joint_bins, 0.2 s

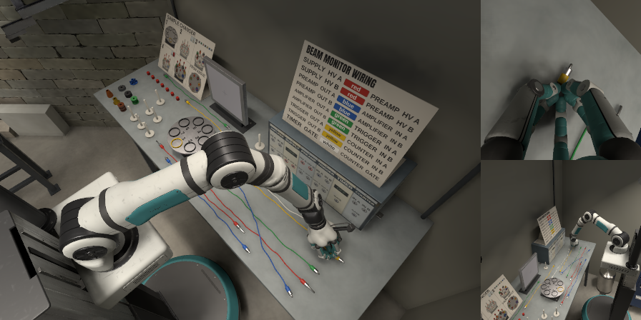R joints 25 66 86 113 -31 53, 573 -374 20, 1 -53 -85, -95 26 -17, 10, tips 0 -13 146, 13 -4 146, 8 10 147, -8 10 147, -11 -4 146. Torso joints 844. Base. Camera 186 -435 1064, 34 46 -82, 74 -67 -7

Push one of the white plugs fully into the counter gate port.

133 129 126 127 130 124 15 128 128 128 128 128 128 128 128 128 128 128 128 127 128 129 128 128 128 128
